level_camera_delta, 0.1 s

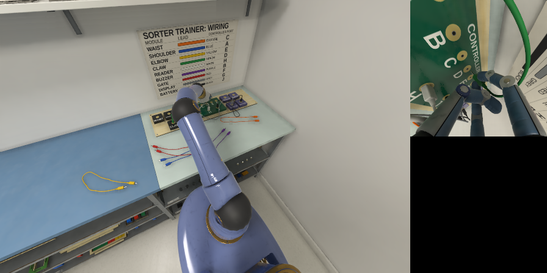R 8 585 838, 20 71 68, 25 -71 66, 16, tips 0 28 101, 10 0 144, -10 0 144. Base. Camera 654, 0 77 64, 100 0 0

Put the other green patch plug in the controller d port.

R504506500496500502486t500500500i485498492m515498492
